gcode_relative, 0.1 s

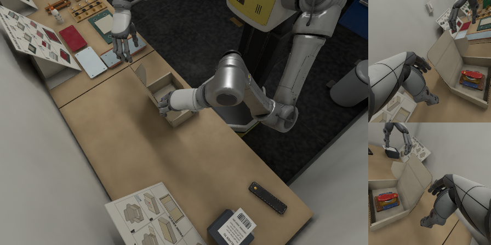R 597 -159 1054, 6 18 -98, 79 60 16, 80, tips 11 3 134, 25 99 135, 7 99 135, -11 100 131. L 613 169 1054, 3 -18 -98, -75 65 -14, 80, tips 11 -3 134, 25 -99 135, 7 -99 135, -12 -99 132. Base. Camera 774 445 1654, -21 -34 -91, -78 62 -5

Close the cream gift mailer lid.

T1 G91 G1 X7.0 Y-2.3 Z-3.8 A2.2 B2.0 C-2.4 S80.3
T2 G91 G1 X6.3 Y2.9 Z-3.4 A-2.0 B2.3 C2.2 S80.0
